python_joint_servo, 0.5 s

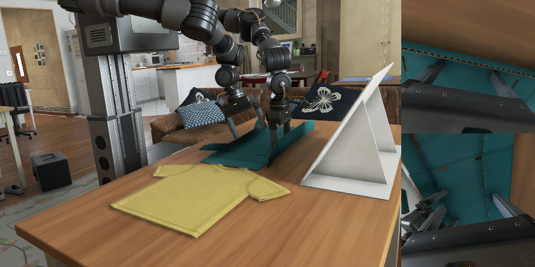R joints 74 -15 -118 78 -68 -32 102, 464 60 60, 37 -3 -93, -93 8 -37, 110. L joints 74 0 -122 55 -54 4 -35, 567 94 15, 2 0 -100, -9 -100 0, 110. Torso joints 836. Base. Camera 862 -961 338, -49 84 -24, 87 49 -8
right.servo_j([1.290, -0.265, -2.061, 1.366, -1.187, -0.553, 1.772])
right.gripper.move(0.110)
left.servo_j([1.296, 0.008, -2.131, 0.952, -0.946, 0.065, -0.613])
left.gripper.move(0.110)
torso.move(0.836)
base.move(0.000, 0.000, 0.000)

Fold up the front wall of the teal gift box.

right.servo_j([1.279, -0.271, -2.079, 1.344, -1.173, -0.575, 1.766])
left.servo_j([1.266, -0.005, -2.147, 0.911, -0.936, 0.088, -0.636])
torso.move(0.834)
